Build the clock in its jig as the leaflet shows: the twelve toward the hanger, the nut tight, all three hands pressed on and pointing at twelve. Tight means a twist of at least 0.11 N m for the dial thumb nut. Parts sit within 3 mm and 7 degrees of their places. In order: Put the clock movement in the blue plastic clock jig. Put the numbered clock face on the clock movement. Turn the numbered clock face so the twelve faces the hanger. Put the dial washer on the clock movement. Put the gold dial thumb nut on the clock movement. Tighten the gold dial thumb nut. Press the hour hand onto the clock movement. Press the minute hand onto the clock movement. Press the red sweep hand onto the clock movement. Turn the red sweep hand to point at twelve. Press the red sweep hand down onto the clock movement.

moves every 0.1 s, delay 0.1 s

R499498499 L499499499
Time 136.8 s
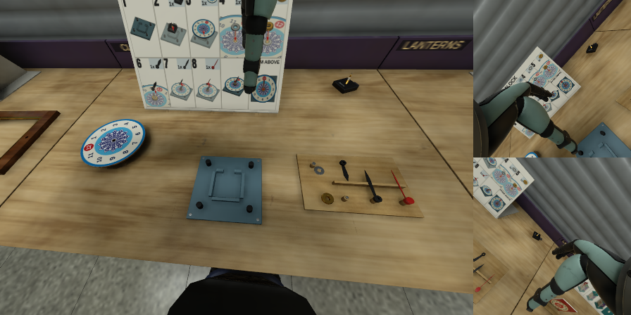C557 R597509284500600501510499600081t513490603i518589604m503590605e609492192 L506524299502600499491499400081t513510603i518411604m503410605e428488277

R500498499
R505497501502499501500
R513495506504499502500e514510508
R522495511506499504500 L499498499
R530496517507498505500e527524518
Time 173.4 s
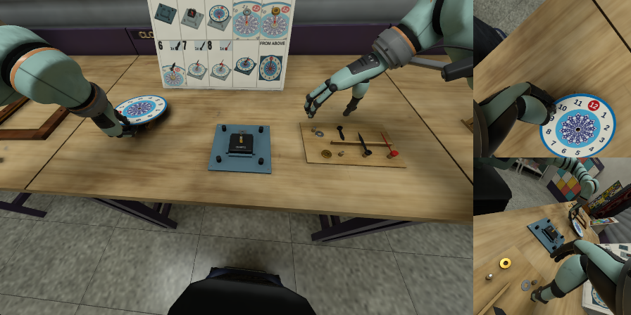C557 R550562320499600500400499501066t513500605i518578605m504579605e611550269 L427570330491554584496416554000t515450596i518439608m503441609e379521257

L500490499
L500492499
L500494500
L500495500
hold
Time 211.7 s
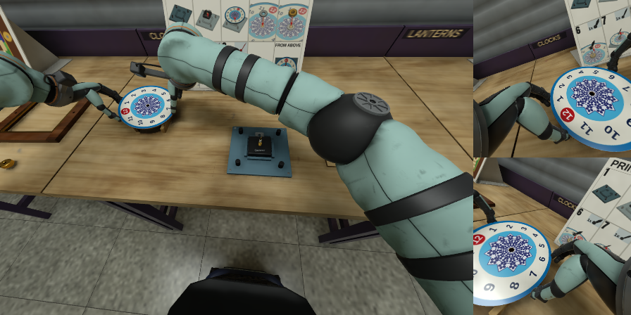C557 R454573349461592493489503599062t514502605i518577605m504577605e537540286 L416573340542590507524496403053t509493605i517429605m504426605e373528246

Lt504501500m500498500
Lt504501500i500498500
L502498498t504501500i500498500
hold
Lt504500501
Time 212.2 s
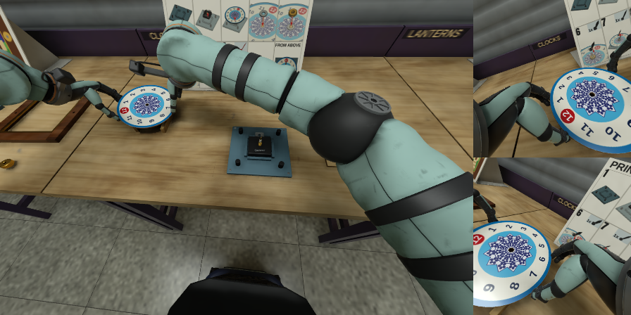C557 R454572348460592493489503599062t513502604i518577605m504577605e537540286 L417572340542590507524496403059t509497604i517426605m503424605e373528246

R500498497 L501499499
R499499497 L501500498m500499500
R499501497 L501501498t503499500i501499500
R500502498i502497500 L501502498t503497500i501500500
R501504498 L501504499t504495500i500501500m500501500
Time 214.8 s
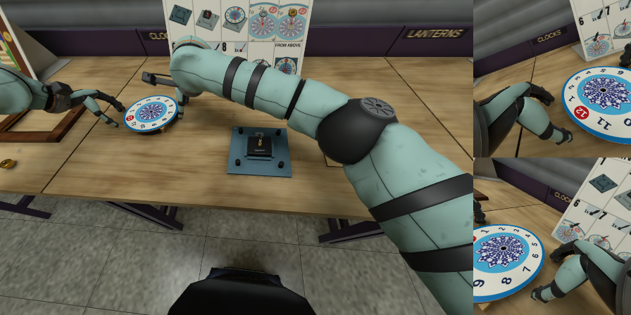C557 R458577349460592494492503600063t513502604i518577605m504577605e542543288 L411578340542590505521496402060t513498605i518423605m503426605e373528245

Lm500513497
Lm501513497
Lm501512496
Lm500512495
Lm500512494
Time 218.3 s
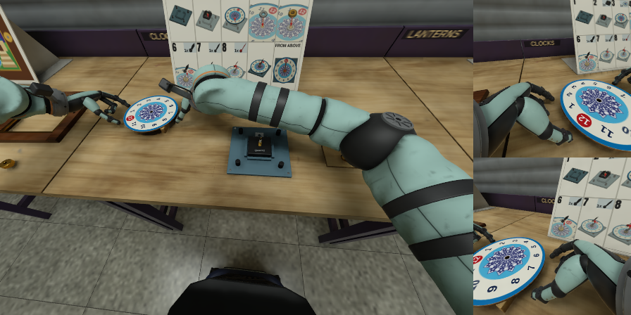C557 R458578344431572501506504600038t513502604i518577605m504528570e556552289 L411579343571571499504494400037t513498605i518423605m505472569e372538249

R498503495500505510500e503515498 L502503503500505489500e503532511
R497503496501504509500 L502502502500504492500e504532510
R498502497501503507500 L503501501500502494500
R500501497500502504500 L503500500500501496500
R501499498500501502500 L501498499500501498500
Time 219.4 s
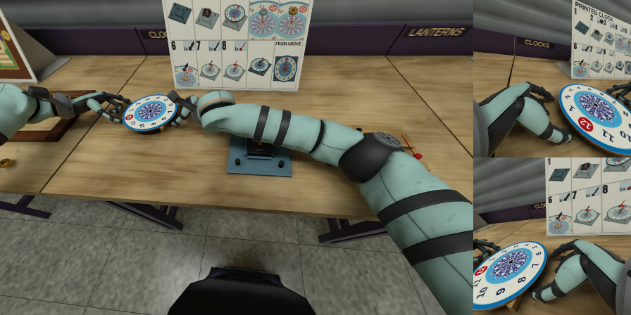C557 R457580342419558508514506599038t513502604i518577605m504528570e558561288 L413580345583556492494494400037t513498605i518423605m505472569e373552252

R499499499 L503499497
R498499500 L505500497
R497499500 L506499498e503509502
R496498499 L506498498
R496498499 L506499497e502509503
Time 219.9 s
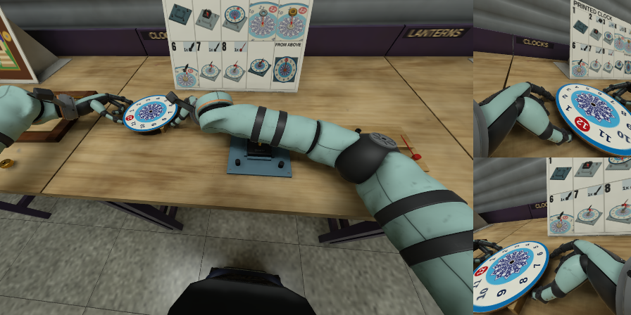C557 R455581343419558508514506599038t513502604i518577605m504528570e557561288 L415581345583556492494494400037t513498605i518423605m505472569e374555252

R497499499 L505499497
L504498499e503508503
R500497499 L503496499
hold
hold
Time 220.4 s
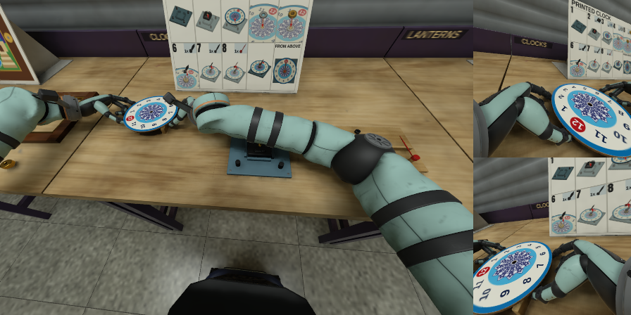C557 R454581343419558508514506599038t513502604i518577605m504528570e555561288 L417581345583556492494494400038t512498605i518423605m505472569e374558252

hold
R500497499 L501497499
R500496498 L501496498
R501495498 L501494498
R501494499 L501494499e502505504
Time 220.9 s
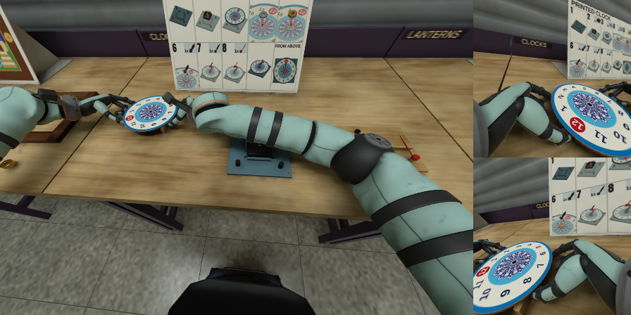C557 R454581343419558508514506599038t513502604i518577605m504528570e555561288 L417581345583556492494494400038t512498605i518423605m505472569e374557252

R501492499 L501493499
R501492499 L501492499e502506504
R501492499 L501491498
R501493498 L501492497
R501492498 L501492498
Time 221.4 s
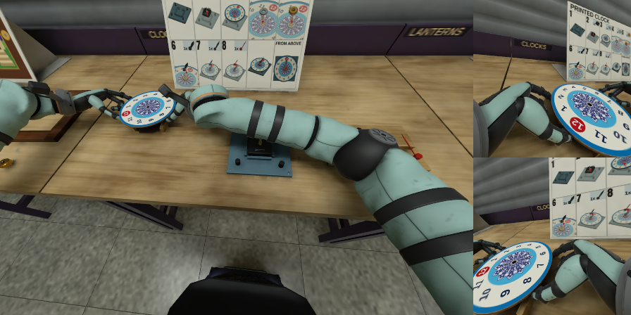C557 R454577343419558508514506599038t513502604i518577605m504528570e555559288 L417577344583556492494494400038t512498605i518423605m505472569e374557252

R501494498 L501493498
R501496499
L501497498
R501497499 L501497499
hold
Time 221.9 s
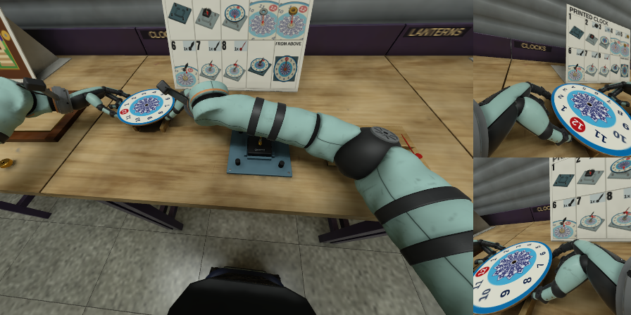C557 R454575343419558508514506599038t513502604i518577605m504528570e555558288 L417575344583556492494494400038t512498605i518423605m505472569e374556252

hold
L501498498
hold
R502495498 L502495498
R503491498e501493500 L503491497
R505486496 L505485495
R508482494 L507481494
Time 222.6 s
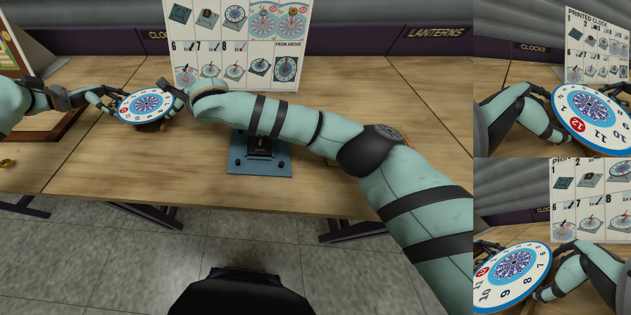C557 R454573343419558508514506599038t513502604i518577605m504528570e556557288 L418573344583556492494494400038t512498605i518423605m505472569e374556252

R511481493 L509481493
R512481493 L511482493
R513486493 L513486492
R514492493 L515491492
R516495492 L517494491
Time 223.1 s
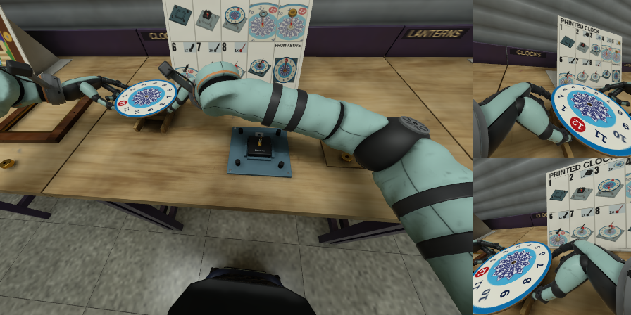C557 R460565340419558508514506599038t513502604i518577605m504528570e561553289 L423565341583556492494494400038t512498605i518423605m505472569e372550250

R519495491 L519494491
R521495490e520498498 L520494490
R521495490 L521494489
R521495489 L522496489
R522496489 L523497490
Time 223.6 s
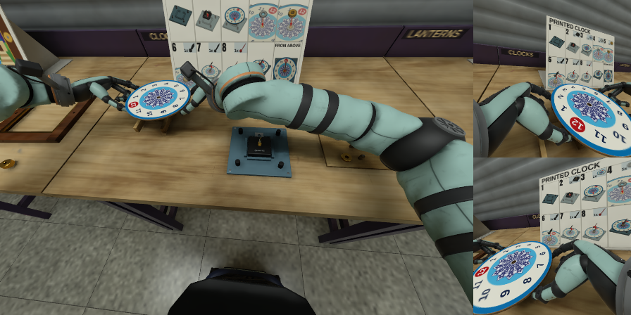C557 R471564336419557509514506599038t513502604i518577605m504528570e572553288 L434563337583556492494494400038t512498605i518423605m505472569e371546248

R524497489 L523497491
R525497489 L522497490
R525497489 L523496489
R525498489e524498492 L524496488
R524498490 L524498488
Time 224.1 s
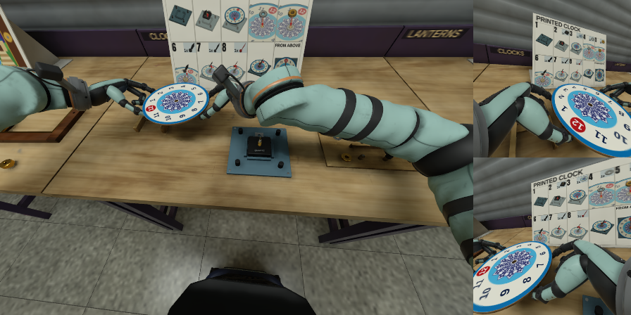C557 R484563330419557509514506599038t513502604i518577605m504528570e585553285 L446563332583556492494494400038t512498605i518423605m505472569e372543249

R523499490 L523499488
R522499490 L522498488
R522498489 L522498489
R522498489 L521498490
R521498489 L521498490
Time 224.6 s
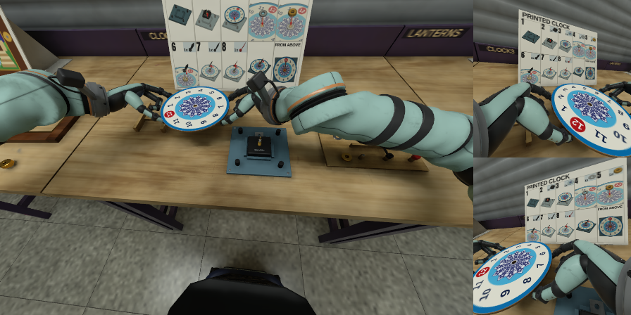C557 R496563325419557508514506599038t513502604i518577605m504528570e597552279 L458563326583556492494494400038t512498605i518423605m505472569e372540251

R520499490 L522498490
R520499491 L522499489
R522499490 L522499489
R523499489 L522499489
R522498489 L522499489
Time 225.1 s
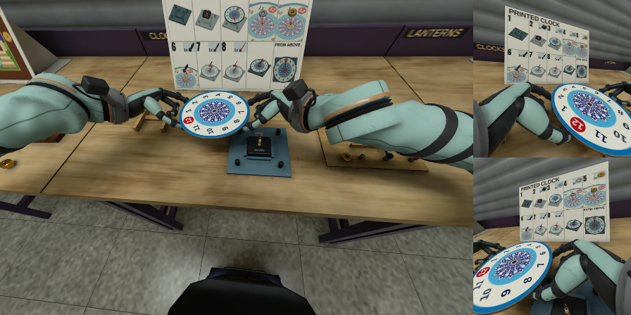C557 R507563320419557508514506599038t513502604i518577605m504528570e608551272 L470563321583556492494494400038t512498605i518423605m505472569e374542256

R521498490e518492482 L522499490
R520499490 L522499490
R520500490 L521499490
R520500490 L521500490
R519500490 L521499491
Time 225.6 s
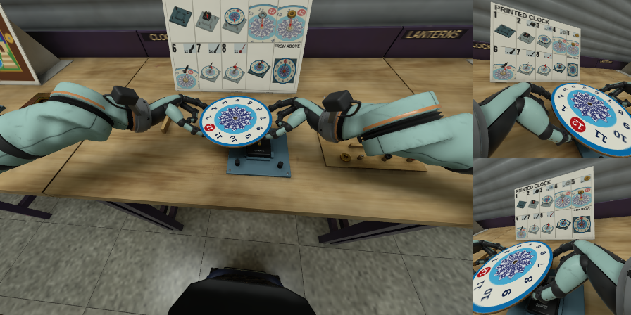C557 R519564315419557508514506599038t513502604i518577605m504528570e619548262 L482564317583556492494494400038t512498605i518423605m505472569e378548264

R519501491 L520500491
R519501492 L519503490
R518504493 L517505491
R515506494 L514506493
R511505495 L510505494
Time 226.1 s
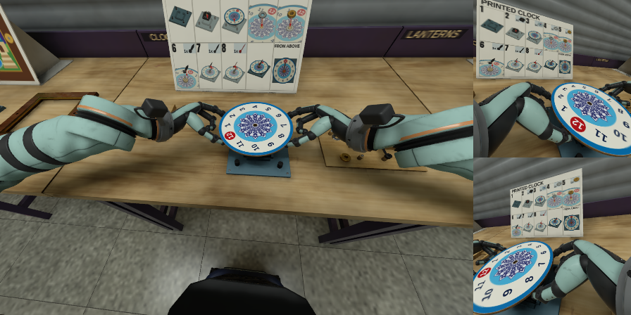C557 R529566311419557508514506599038t513502604i518577605m504528570e626545250 L492566313583556492494494400038t512498605i518423605m505472569e385555272

R506503496 L506502496
R503501498 L503500498
hold
hold
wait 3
R498499499
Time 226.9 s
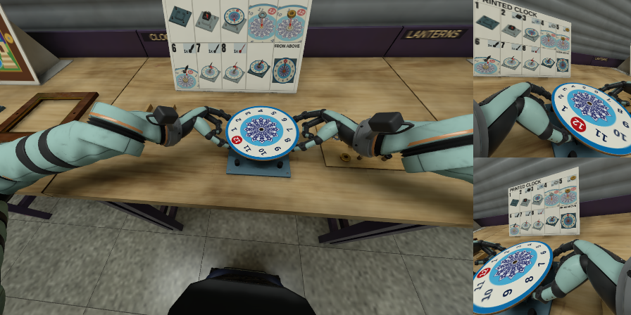C557 R532567310419557508514506599038t513502604i518577605m504528570e628544246 L495568312583556492494494400038t512498605i518423605m505472569e387558274

hold
hold
R499498499
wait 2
R500499498 L500499498
R500500498 L500500498
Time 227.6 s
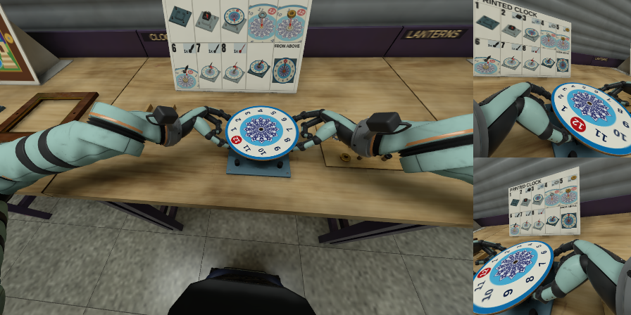C557 R531567310419557508514506599038t513502604i518577605m504528570e628545247 L495568311583556492494494400038t512498605i518423605m505472569e387558274

R500502498 L499501498
R500503498 L499503498
R500504498 L500504498
R500505498 L500504498
R500505499 L500504499
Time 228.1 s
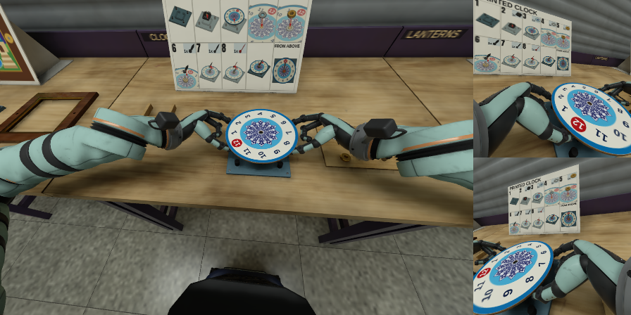C557 R531570310419557508514506599038t513502604i518577605m504528570e628546246 L495570311583556492494494400038t512498605i518423605m505472569e387559273

R499504499 L500504499
R500504499 L500504499
R500503498 L500503499
R500502498 L500502499
hold
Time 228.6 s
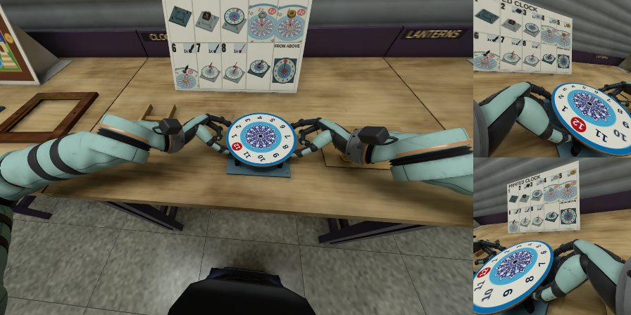C557 R531573310419557508514506599038t513502604i518577605m504528570e628548246 L495573311583556492494494400038t512498605i518423605m505472569e387561273

R500500499 L500499499
L500499499
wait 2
R499498499
R499499499 L499499499
R499501499 L499500499
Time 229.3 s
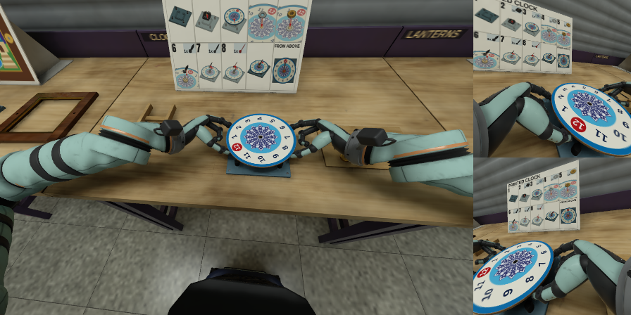C557 R531573310419557508514506599038t513502604i518577605m504528570e628548246 L495573311583556492494494400038t512498605i518423605m505472569e387562273

R499502499 L499501500
R499502499 L499502499
R500503499 L500503499
R500503500 L500503499
R500502500 L500502499
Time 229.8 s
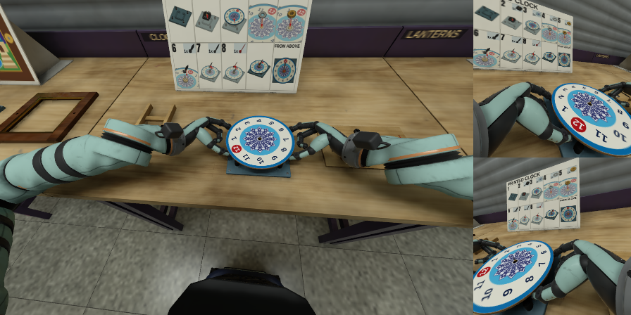C557 R531575310419557508514506599038t513502604i518577605m504528570e628550246 L494575311583556492494494400038t512498605i518423605m505472569e387563272

L501501499
hold
R500499499
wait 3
L500499499
R499500498 L500500499
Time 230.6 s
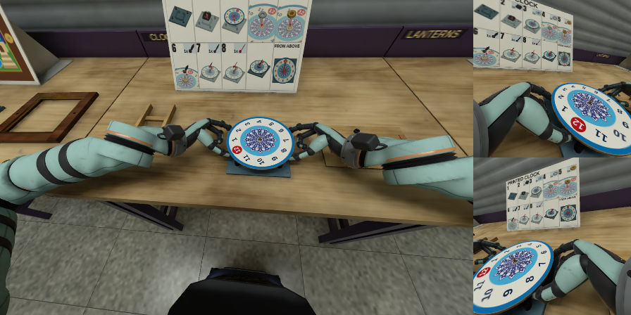C557 R531576310419557508514506599038t513502604i518577605m504528570e628551246 L494576311583556492494494400038t512498605i518423605m505472569e387564272

R500501498 L500501499
R500501498 L500502498
R500502499 L500502498
R499502499 L500502498
R499503499 L500502499
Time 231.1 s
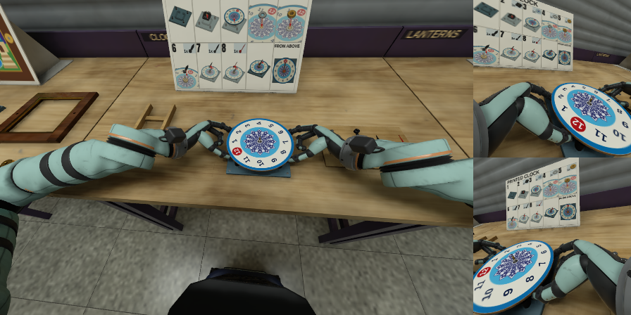C557 R531578310419557508514506599038t513502604i518577605m504528570e628552246 L494577311583556492494494400038t512498605i518423605m505472569e387565272

R500503499 L500503499
R500502499 L500503499
R499502499 L500502498
L500501499
R500500500
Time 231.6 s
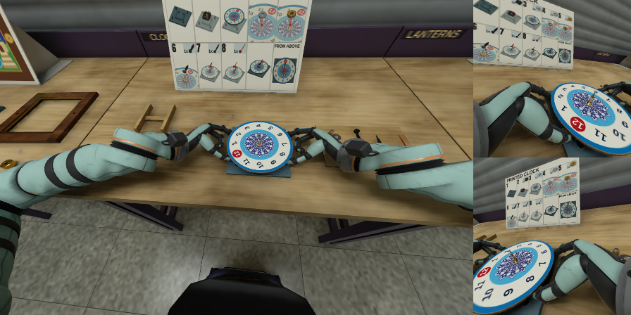C557 R531580310419557508514506599038t513502604i518577605m504528570e628554246 L495580311583556492494494400038t512498605i518423605m505472569e387566271

hold
hold
hold
R502498498 L497499499
R506498497 L494499500
R507498497 L492498499
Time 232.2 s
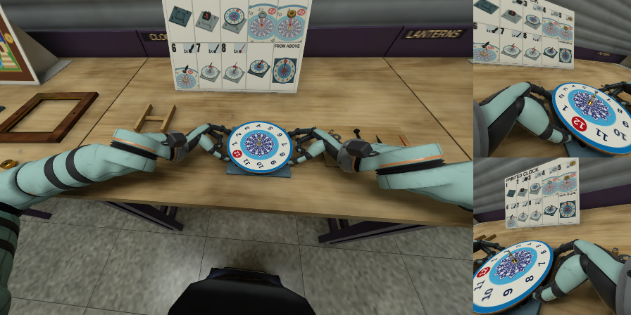C557 R532580310419557508514506599038t513502604i518577605m504528570e628553246 L494580311583556492494494400038t512498605i518423605m505472569e386566270

R507499498 L492498499
R507499499 L493499500
R506497499 L493498500
R505493499500500498500 L495492500500500502500
R503488499500500495500 L497486499500500504500
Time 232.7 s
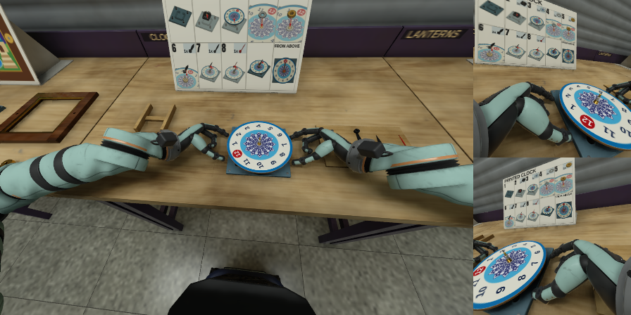C557 R535579309419558508514506599038t513502604i518577605m504528570e630550242 L490579311582556492494494400038t512498605i518423605m505472569e383564267

R502485499500500494500 L498484499501500505500
R502483499499500495500 L498483499501500506500
R502483499499500495500 L497483500500500506500
R502485499500500495500 L497484500500500505500
R501490498500500497500 L499490499
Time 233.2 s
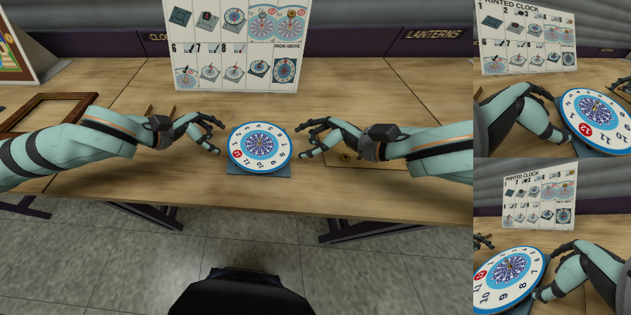C557 R537572310425566508515505599038t513502604i518577605m504528570e630543243 L488572312576564492495494400038t512498605i518423605m505472569e383555270

L500496499
hold
hold
hold
R501497500500498499500t500502500i500497500m500508516 L501497499501500501500t500499500i500501500m499492515
R502495500501496497500t500504500i500494500m499540536 L502496498501500503500t500504500i500496500m499458535
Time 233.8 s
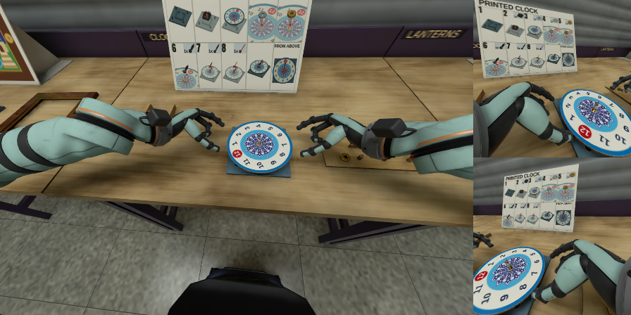C557 R537571309426567507515505599038t513502604i518577605m504528570e630541243 L488570312575565492495494400038t512498605i518423605m505472570e384553271

R505493500502494495500t500504500 L504494498501500504500t500509500i500490500m499450533
R507490501502492493500t500504500i500495500 L505492498501500506500t500512499i500488499m499450517
R508489502502490491500t500504500i500496500 L507491498501499507500
R509489502502488490500t500504500 L508490497501499508500m500486499
R509489502502487490500t500504500i500498500 L509490497501499509500m500495499
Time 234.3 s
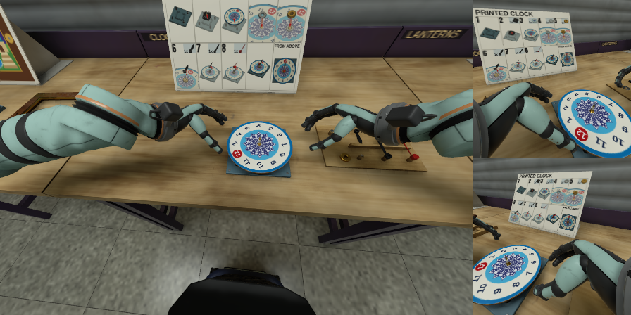C557 R541567310435576499500501600048t513508604i518569605m503567606e630537242 L491568311568573494496495400081t512509604i518411604m503414606e388550276

R508488502503487490500i500497500m500499499 L509491497502500509500
R508490501503487490500t500507500i500494500m500497500 L508492498502500508500
R507491501503487489500t500501500i500501500m500501500 L508492498502499508500
R507493502502487489500i500502500m500501500 L509493497501499509500
R507495503502487490500 L510494497501499509500
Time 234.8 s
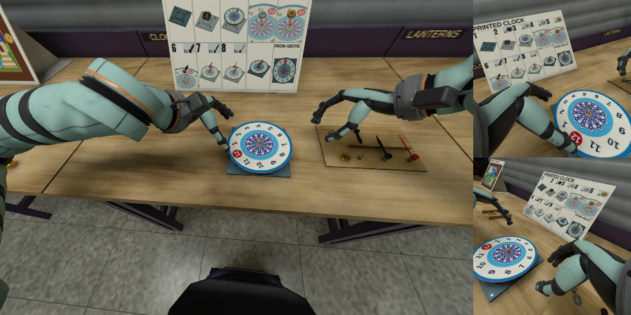C557 R546563311453587489475499597041t513513605i518566605m503567605e629534244 L495564311556583497498498400081t512510603i518411604m503410605e397543285

R506497503504486493500 L510495498502499509500
R506498502505485496500e498503504 L509495498502500508500
R506498501505485498500 L509497498500499508500
R506498501505484498500 L509498497500497508500
R506500502504484497500 L510500498500497508500
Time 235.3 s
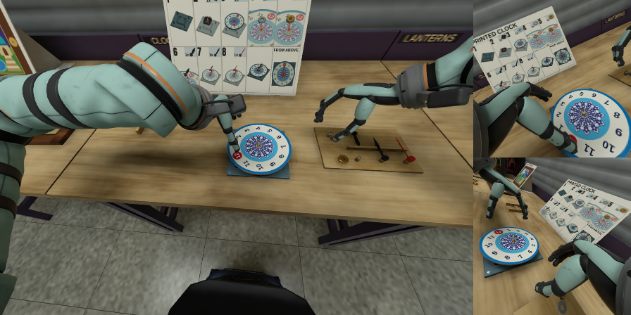C556 R549564314465592485449495586044t513511604i518567605m503567605e627536247 L500565311541591499500499400081t512510603i518411604m503410605e408537292

R507499503504484497500 L510498500499497508500
R506499502505484497500 L510498499499497508500
R506498501505485498500 L510497497500497508500
R505498501505485498500 L510498497500497508500
R505498501505484497500 L510498498500496508500
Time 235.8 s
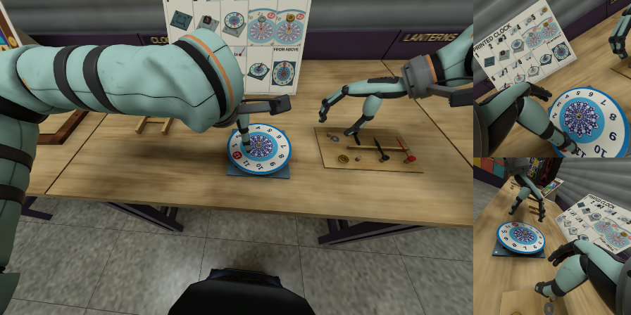C556 R553564315474595484426491567044t513511604i518567605m503567605e626540250 L506565310527596500506498400081t512510603i518411604m503410605e420529296

R505499502504484497500 L509499499500497508500
R505500502504485497500 L509499498499497508500
R505500502505485497500 L510499498499497508500
R506500502505484497500 L510499498500497508500
R505500502504484497500 L508500497500497507500
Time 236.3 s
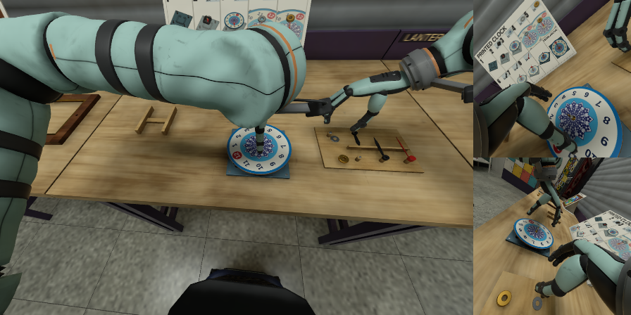C556 R557564316484598486409491540044t513511604i518567605m503567605e624543255 L511565310511599500513498401081t512510603i518411604m503410605e434521297

R504501502504485497500 L506500498500498506500
R504501502505485497500 L504499499500498504500
R504501502505484497500 L503499498500499502500
R503501503505484498500 L501499498500500501500
R503501503504484498500
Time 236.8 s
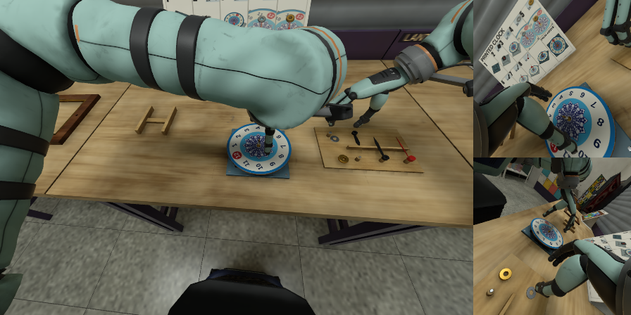C556 R560566318492599491401493511044t513511604i518567605m503567605e620545260 L514566310503600500516499401081t512510603i518411604m503410605e442516296

R504502502504485497500
R503502501505485497500
R503502500505486497500
R503502500504488497500
R502501500502492498500
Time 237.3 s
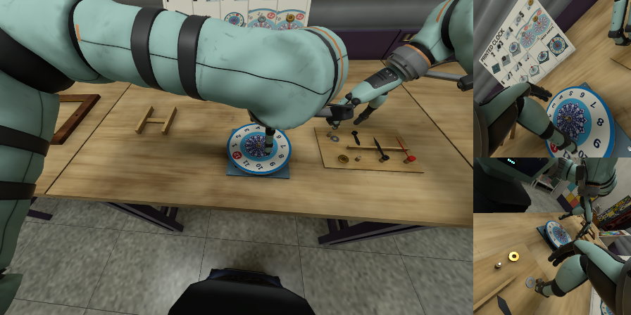C556 R562568319498600498402498482044t513511604i518567605m503567605e616546264 L514566310502600500516499401081t512510603i518411604m503410605e443516296

R501500500501495499500
hold
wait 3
R499498499
L498499499
hold
